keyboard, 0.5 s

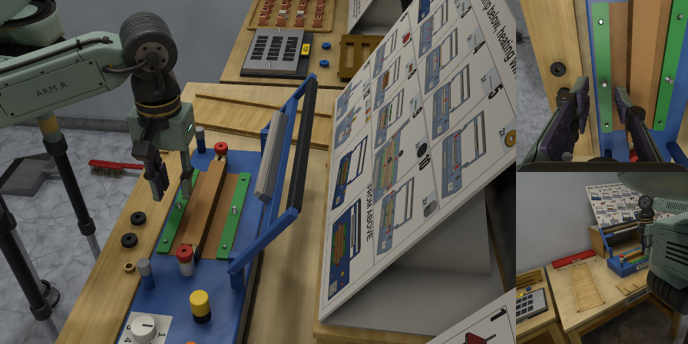R -156 546 623, -1 100 0, 98 1 -22, 32. Base. Camera 660, -2 64 77, 100 4 0

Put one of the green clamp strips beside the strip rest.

> d3 f19 w1 q3
